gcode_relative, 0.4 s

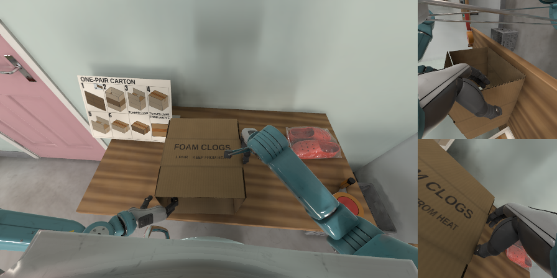R 430 -98 997, 0 0 -100, 100 -1 0, 62, tips 15 8 125, 21 86 125, 4 85 125. L 271 184 905, 76 7 -64, -6 100 5, 62, tips 15 -8 124, 21 -85 125, 4 -86 125. Base. Head 4 54. Camera 99 5 1516, 59 4 -81, 7 -100 0

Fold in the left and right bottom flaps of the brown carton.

T1 G91 G1 X0.0 Y0.0 Z0.0 A0.0 B0.0 C0.0 S62.5
T2 G91 G1 X0.0 Y0.0 Z0.0 A0.0 B0.0 C0.0 S57.4
T2 M100 (thumb) -0.1 -3.9 0.0
T2 M100 (index) 0.0 5.2 0.0
T2 M100 (middle) -0.2 4.6 0.0
